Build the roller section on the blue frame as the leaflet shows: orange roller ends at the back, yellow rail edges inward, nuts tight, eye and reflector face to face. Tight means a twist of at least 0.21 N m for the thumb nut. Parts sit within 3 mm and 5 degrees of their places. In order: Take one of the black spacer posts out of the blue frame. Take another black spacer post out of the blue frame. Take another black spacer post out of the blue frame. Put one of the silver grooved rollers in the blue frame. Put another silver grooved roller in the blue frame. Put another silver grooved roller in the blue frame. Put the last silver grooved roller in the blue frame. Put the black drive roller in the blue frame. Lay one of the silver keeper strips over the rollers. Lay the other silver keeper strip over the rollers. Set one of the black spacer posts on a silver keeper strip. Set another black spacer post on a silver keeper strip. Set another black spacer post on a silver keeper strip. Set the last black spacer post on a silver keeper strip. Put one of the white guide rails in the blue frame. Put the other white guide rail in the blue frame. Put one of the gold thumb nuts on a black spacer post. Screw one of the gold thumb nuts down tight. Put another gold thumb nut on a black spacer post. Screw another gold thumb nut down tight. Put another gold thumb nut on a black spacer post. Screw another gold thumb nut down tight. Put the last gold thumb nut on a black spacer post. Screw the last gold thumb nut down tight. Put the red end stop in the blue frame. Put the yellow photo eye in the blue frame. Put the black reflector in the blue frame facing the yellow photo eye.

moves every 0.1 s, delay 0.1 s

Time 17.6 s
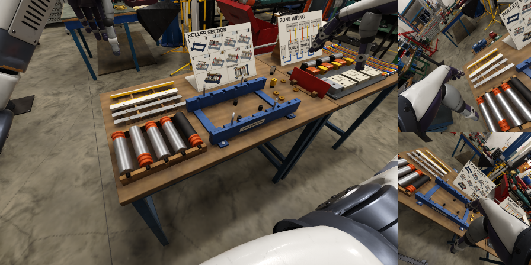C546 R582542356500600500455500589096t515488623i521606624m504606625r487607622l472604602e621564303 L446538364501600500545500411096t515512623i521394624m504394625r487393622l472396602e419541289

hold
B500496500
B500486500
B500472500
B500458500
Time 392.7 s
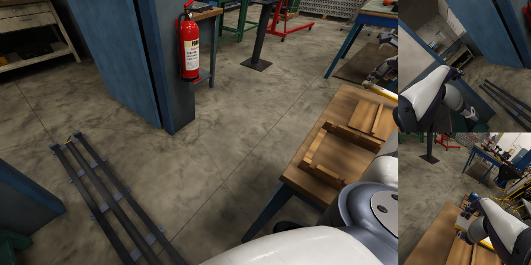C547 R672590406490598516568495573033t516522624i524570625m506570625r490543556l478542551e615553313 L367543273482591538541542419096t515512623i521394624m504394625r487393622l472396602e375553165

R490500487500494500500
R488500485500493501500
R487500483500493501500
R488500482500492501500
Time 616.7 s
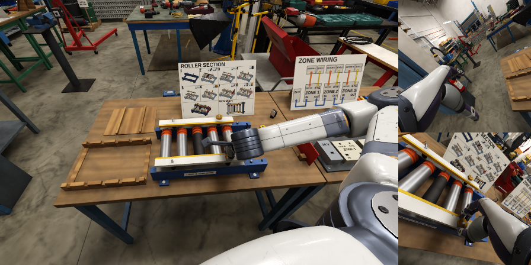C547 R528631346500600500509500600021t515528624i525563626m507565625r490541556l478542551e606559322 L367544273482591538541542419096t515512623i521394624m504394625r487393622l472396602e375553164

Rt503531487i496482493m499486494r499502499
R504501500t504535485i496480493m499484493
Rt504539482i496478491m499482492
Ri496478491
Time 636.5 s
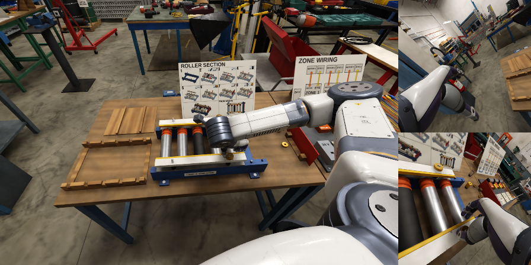C547 R529632352499600501571500570035t515523624i523574625m506573625r490540566l479539559e591563334 L367544273482591538541542419096t515512623i521394624m504394625r487393622l472396602e376553164

R500500494t494505499
R501501496t495501500
R503501497t494499500
R504500499t495498500
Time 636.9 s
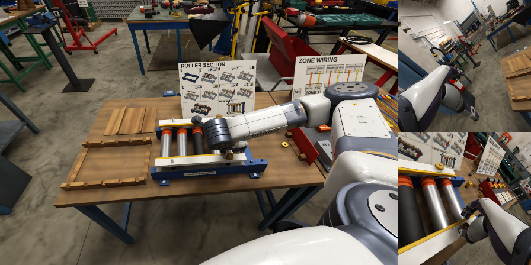C547 R528632350500600501571500570031t514527623i523574625m506573625r490540566l479539559e590564334 L367544273482591538541542419096t515512623i521394624m504394625r487393622l472396602e376553164

R505500501t497498500
R505500503t497498500
R505501503
R505500503t498500500
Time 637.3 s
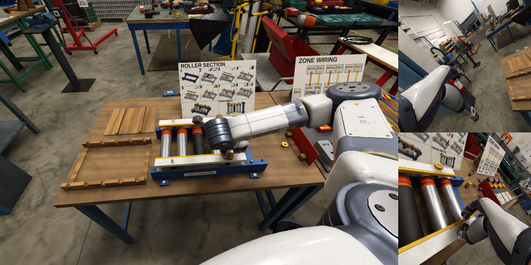C547 R529632350500600500571500570037t514521624i523574625m506573625r490540566l479539559e591563334 L367544273482591538541542419096t515512623i521394624m504394625r487393622l472396602e375553164

hold
Rt498503499
Rt498505499
hold
Rt498506499
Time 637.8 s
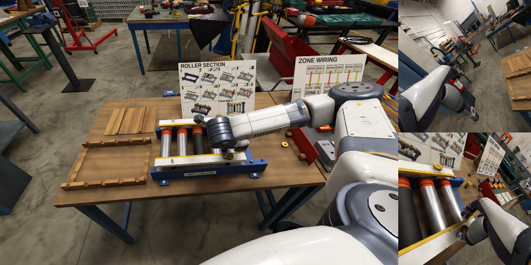C546 R529632351499600500571500570041t514517624i523574625m506573625r490540566l479539559e592563333 L367544273482591538541542419096t515512623i521394624m504394625r487393622l472396602e375553164

Rt498507499
hold
Rt499507499
Rt499508499
hold
Rt499509499
R503501501
R504501502
Rt498509499
R505501503t498510499
hold
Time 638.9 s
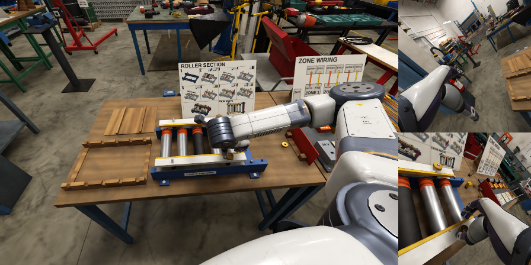C546 R530632351499600500571500571041t515518625i523574625m506573625r490540566l479539559e592563333 L367544273482591538541542419096t515512623i521394624m504394625r487393622l472396602e376553165

R504502502t498512498
hold
Rt497514498
Rt497514498
Rt497515497
Rt497516497
hold
Rt497516497
Rt497517497
hold
R506501503t497517497
R507501504t497518497
